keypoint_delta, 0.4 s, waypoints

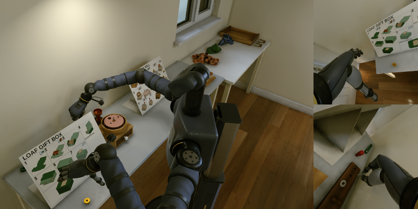R -411 1027 1128, -21 97 13, -52 0 -86, 0, tips 15 37 124, 17 54 126, 7 45 63, -10 42 56, -22 42 51. L -222 817 569, 0 100 0, 97 0 -23, 96, tips 15 28 114, 21 -121 114, 4 -122 115, -13 -122 112, -29 -118 91. Base. Camera 1954, 4 61 79, 100 -7 0

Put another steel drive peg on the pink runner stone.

R550402506491501493498501480t502510497i501488496m500500500r500501499l500500500 L501500500t500500500i500500500m500500500r500500500l500500501 B500500500
